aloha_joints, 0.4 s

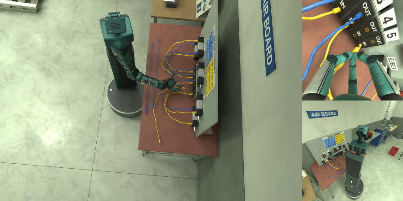R joints -50 8 93 44 -83 26, 305 449 95, 30 78 -56, 92 -7 40, 0, tips 0 -10 154, 5 3 152, -8 5 154. Torso joints 756. Base. Camera 973 -48 2122, -29 10 -95, 25 97 3
[-0.876, 0.136, 1.622, 0.761, -1.444, 0.459, 0.00, 0.000, -0.010, 0.154, 0.005, 0.003, 0.152, -0.008, 0.005, 0.154, 0.756, 0.000, 0.000, 0.000]

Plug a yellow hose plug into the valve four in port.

[-0.860, 0.346, 1.200, 0.917, -1.462, 0.346, 0.00, 0.000, -0.001, 0.149, -0.001, -0.001, 0.148, 0.003, -0.002, 0.148, 0.756, 0.000, 0.000, 0.000]
